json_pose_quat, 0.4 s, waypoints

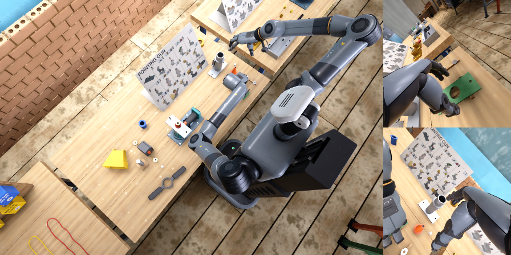R 430 -371 227, 0 -1 -100, 94 34 0, 96, tips 17 -13 122, 29 106 123, 6 107 125, -18 107 121. L 339 -283 54, 0 0 -100, 1 100 0, 76, tips 17 0 123, 28 -93 125, 6 -93 125, -13 -40 66. Base. Camera 152 380 1302, 19 -23 -96, -77 -64 0
{"right": {"position": [0.430, -0.371, 0.227], "rotation": [0.003, 0.576, 0.817, -0.002], "gripper": 0.096, "thumb": [0.017, -0.013, 0.122], "index": [0.029, 0.106, 0.123], "middle": [0.006, 0.107, 0.125], "ring": [-0.018, 0.107, 0.121]}, "left": {"position": [0.339, -0.283, 0.054], "rotation": [0.000, 0.006, 1.000, 0.001], "gripper": 0.076, "thumb": [0.017, 0.000, 0.123], "index": [0.028, -0.093, 0.125], "middle": [0.006, -0.093, 0.125], "ring": [-0.013, -0.040, 0.066]}, "base": [0.000, 0.000, 0.000]}

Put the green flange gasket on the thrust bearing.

{"right": {"position": [0.430, -0.372, 0.226]}, "left": {"position": [0.340, -0.284, 0.019], "rotation": [0.002, 0.006, 1.000, -0.001]}}
